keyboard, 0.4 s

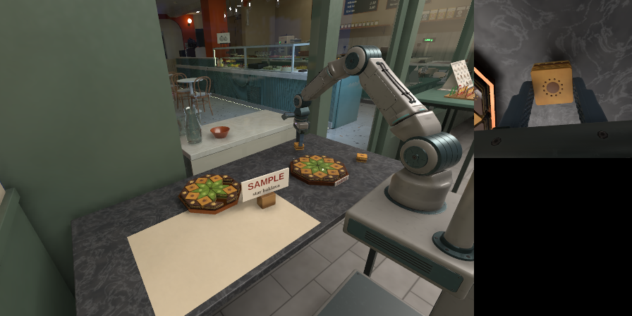R 309 492 1155, -1 100 0, -3 0 100, 44. Base. Camera 1415, -3 44 90, 100 6 0

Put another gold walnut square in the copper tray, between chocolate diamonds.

> a66 r20 s55 e2 x4
